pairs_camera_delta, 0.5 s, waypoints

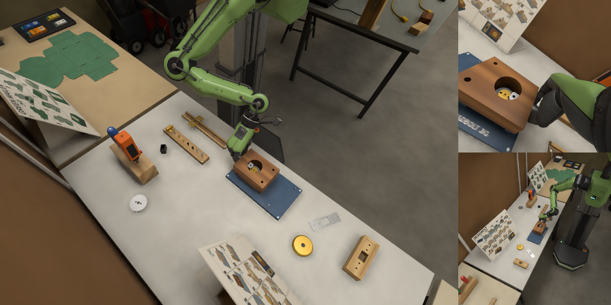R 40 18 870, -1 57 82, -66 62 -43, 10, tips 16 29 124, 16 63 125, 7 45 63, -10 43 56. Base. Camera 806, 1 -54 -84

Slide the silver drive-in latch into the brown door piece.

position x=+0 y=+0 z=+0 grip=+3 thumb thumb_x=+0 thumb_y=-3 thumb_z=+0 index index_x=-1 index_y=+2 index_z=+0 middle middle_x=+0 middle_y=+0 middle_z=+0 ring ring_x=+0 ring_y=+0 ring_z=+0 | base forward=+0 left=+0 turn_left=+0.0
